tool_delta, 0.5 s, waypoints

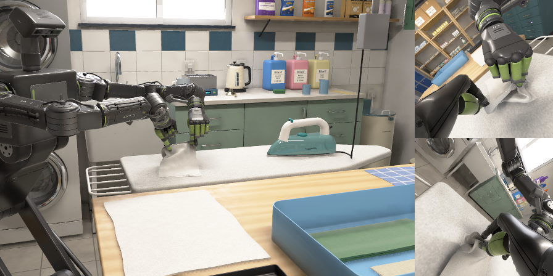R -141 398 1469, 28 95 15, -12 -12 99, 0, tips 11 39 125, 17 51 126, 7 45 63, -10 43 56, -22 42 51. L -48 389 1488, -1 98 -21, -13 21 97, 0, tips 6 -52 120, 20 -35 119, 7 -46 62, -10 -43 56, -22 -42 51. Camera 462, 0 24 97, 100 -1 0

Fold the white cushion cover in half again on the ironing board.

R508512517501500498500t506523491i503478490m500500501r500500500l500500500 L498529515499500500500t511488495i501505497m500502500r500500500l500500500
